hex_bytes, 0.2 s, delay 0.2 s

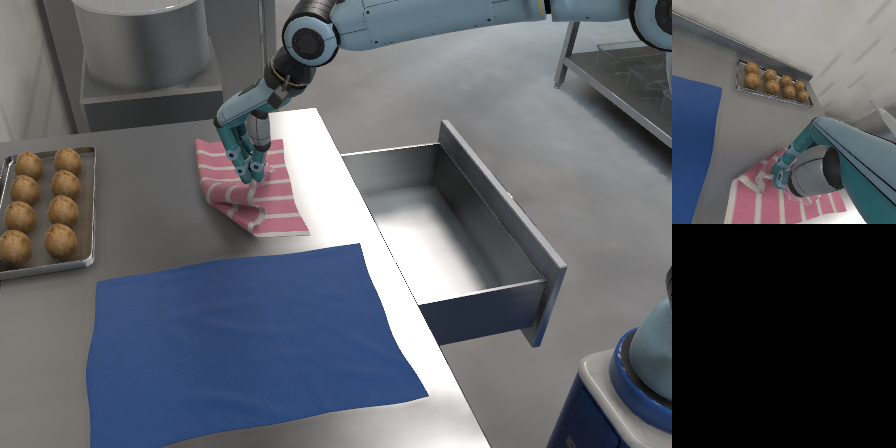R -118 568 838, 10 99 -3, -94 10 33, 0, tips 17 51 149, 26 63 150, 2 59 149, -15 57 145, -32 59 130. Camera 1509, 2 63 78, 100 -3 0

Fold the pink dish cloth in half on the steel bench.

7EF82C7D88008007FFFFF800800800800800800800800800800800800800800800
